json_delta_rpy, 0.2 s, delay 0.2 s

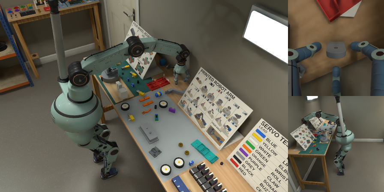R 655 -119 880, 0 0 -100, 88 48 0, 67, tips 0 -42 146, 36 20 147, -36 21 147. Base. Camera -204 -1154 2008, 34 63 -70, 88 -48 -1

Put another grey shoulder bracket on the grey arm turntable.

{"arm": {"grip": 0.41, "thumb": {"thumb_x": 0.0, "thumb_y": 2.8, "thumb_z": 0.6}, "index": {"index_x": -1.6, "index_y": -1.0, "index_z": 0.6}}}
